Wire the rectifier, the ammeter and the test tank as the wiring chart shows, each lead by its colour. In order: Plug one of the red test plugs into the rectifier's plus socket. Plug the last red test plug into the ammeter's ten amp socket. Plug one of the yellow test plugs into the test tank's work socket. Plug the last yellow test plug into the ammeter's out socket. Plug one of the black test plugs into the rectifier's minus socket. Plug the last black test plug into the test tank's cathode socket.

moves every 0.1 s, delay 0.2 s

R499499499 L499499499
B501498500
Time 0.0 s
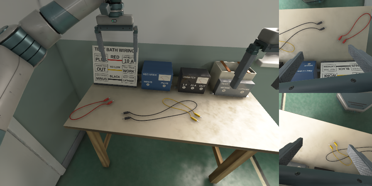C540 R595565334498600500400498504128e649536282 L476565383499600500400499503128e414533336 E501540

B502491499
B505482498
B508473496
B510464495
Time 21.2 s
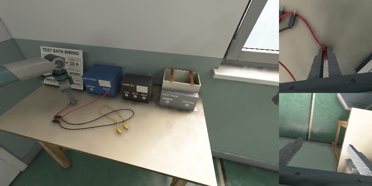C540 R615565311498600501403498525128e658536249 L397635391500600500448500585012e358557315 E514540

L568481483499483500500
L576495480499481500500
Re499500502 L580499478499480499500e528498529
L581500478500480499500
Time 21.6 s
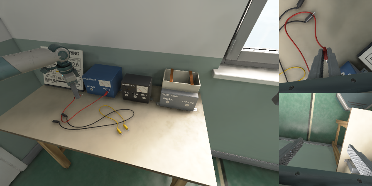C540 R615565311498600501403498525128e658536249 L414625387499600500435499576012e363554321 E514540

L582499480500479499500
L583499480500479499500
L583499479500479499500e550500537
L582499479500479499500e552498535
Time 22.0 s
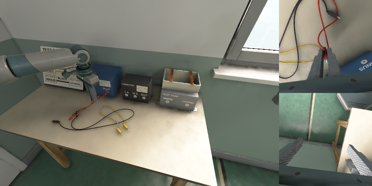C540 R615565311498600501403498525128e658536249 L441625381499600500419499559012e374553331 E514540

L581498481500479499500e556498534
L579501484500481499500e562501533
L575504490500484499500e561504529
L557513506500489499500e554508523
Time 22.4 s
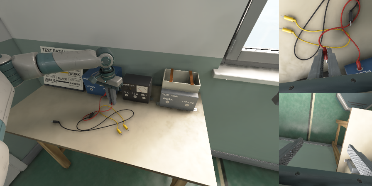C540 R615565311498600501403498525128e657536249 L468625374499600500407499538012e392553343 E514540

L537520522500493499500
L520518530
L511510529
L505502519
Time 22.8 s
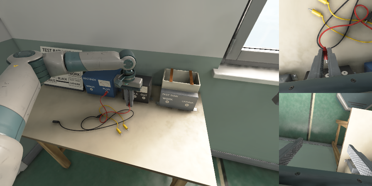C540 R615565311498600501403498525128e657535249 L487629377499600499403499525012e408556349 E514540

hold
L500499502
hold
hold
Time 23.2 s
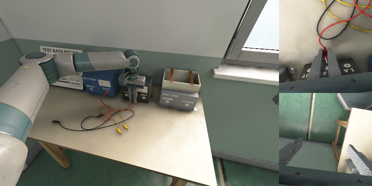C540 R615565311498600501403498525128e657535249 L489631383500600500403500525012e410556350 E514540

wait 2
L498499499
hold
L498499500
hold
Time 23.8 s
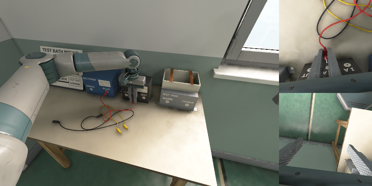C540 R615565311498600501403498525128e657535249 L489631383500600500403500525012e410556350 E514540

hold
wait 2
L499499501
L499499504
L500499506
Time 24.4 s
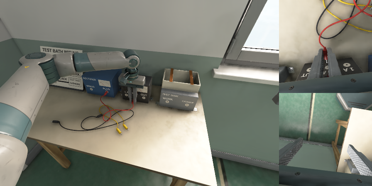C540 R615565311498600501403498525128e657535249 L489631383500600500403500525012e410556350 E514540

L500499507
L500498507
L499498507
L499499507
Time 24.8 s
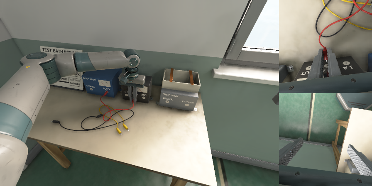C540 R615565311498600501403498525128e657535249 L489631385500600500403500525012e412556350 E514540

L500499507
L501499508
L500500509
L500500509
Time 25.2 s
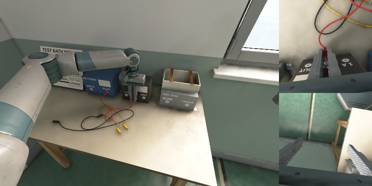C540 R615565311498600501403498525128e657535249 L490630388500600499403500526012e413557350 E514540

L499500507
L499500508
L499500509
L499500510
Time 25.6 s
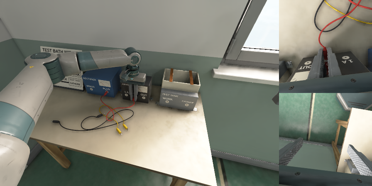C540 R615565311498600501403498525128e657536249 L490630390500600499403500526012e414557351 E514540

L499500510
L499500500500500500500
L497500500502500500500
hold
